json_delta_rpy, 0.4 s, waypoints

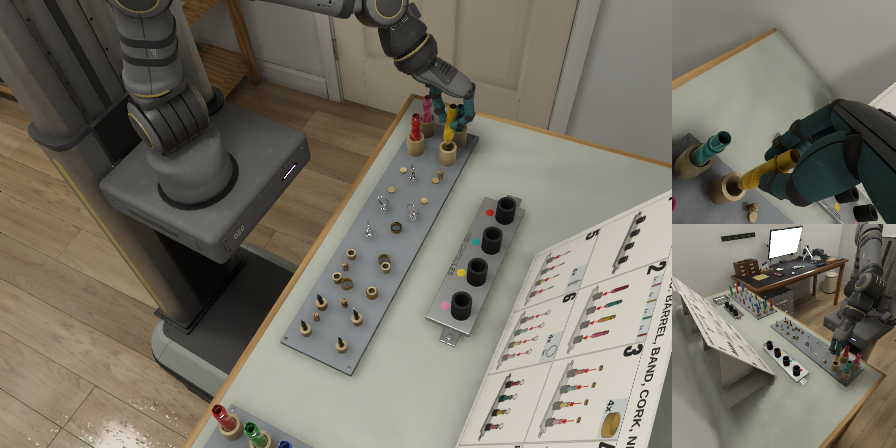R 452 215 958, 0 0 -100, 100 5 0, 8, tips 13 28 104, 20 49 106, 5 47 105. Base. Camera 731 -416 1636, -39 45 -80, 84 53 -12

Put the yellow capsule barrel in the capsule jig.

{"arm": {"position": {"x": 40.0, "y": -56.8, "z": 31.7}, "grip": 0.00, "thumb": {"thumb_x": 1.0, "thumb_y": 8.9, "thumb_z": -3.0}, "index": {"index_x": -1.1, "index_y": -5.2, "index_z": -1.3}, "middle": {"middle_x": -0.1, "middle_y": -4.9, "middle_z": -2.9}}, "base": {"forward": 0.1, "left": 0.0, "turn_left": 0.0}}
